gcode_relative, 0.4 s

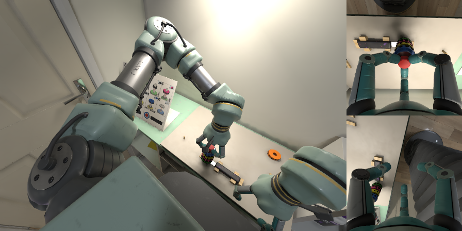R 306 -66 980, 0 0 -100, -98 19 0, 66, tips 0 -41 146, 35 21 147, -36 21 147. L 395 132 950, 0 0 -100, -57 82 0, 20, tips 0 19 132, 16 -9 132, -15 -8 131. Base. Camera 85 56 1441, 50 48 -72, 69 -73 0

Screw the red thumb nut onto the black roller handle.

T1 G91 G1 X0.0 Y0.0 Z0.0 A0.0 B0.0 C0.0 S66.4
T2 G91 G1 X-0.7 Y-0.7 Z0.6 A-0.1 B-0.1 C21.4 S21.7
T2 M100 (thumb) 0.0 8.8 3.4
T2 M100 (index) 13.9 -8.1 9.1
T2 M100 (middle) -14.0 -5.9 8.5
